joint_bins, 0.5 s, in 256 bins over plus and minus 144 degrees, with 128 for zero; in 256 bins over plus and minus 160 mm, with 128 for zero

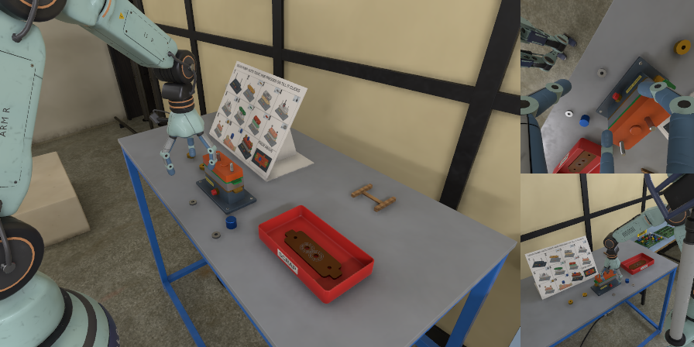R joints -37 18 107 -4 51 27, 369 273 132, 1 0 -100, 98 22 1, 96, tips 0 -60 147, 46 27 147, -47 27 147. Torso joints 307. Base. Camera 202 -495 568, 36 76 -53, 89 -45 -4

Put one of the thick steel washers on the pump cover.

128 134 134 127 116 129 102 128 138 128 115 121 117 141 121 117 128 128 128 128
